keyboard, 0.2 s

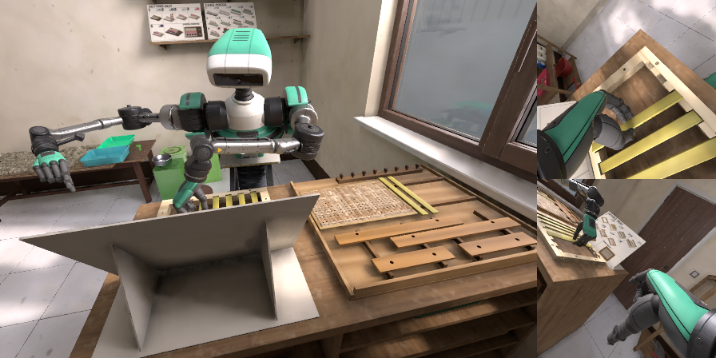R -632 364 638, 33 88 -35, 60 -48 -64, 72, tips 15 -12 123, 15 105 124, 6 44 74, -10 40 66, -21 39 60. L -227 441 574, 28 96 3, 94 -28 17, 15, tips 14 -31 124, 24 -62 125, 6 -62 125, -10 -43 56, -22 -42 51. Base. Camera 476, -2 49 87, 100 4 0

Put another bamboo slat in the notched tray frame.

R> x1 L> a1 f2 s2 k1 j4 x15 thumb 0 1 0 index 0 -1 0 middle 0 -1 0
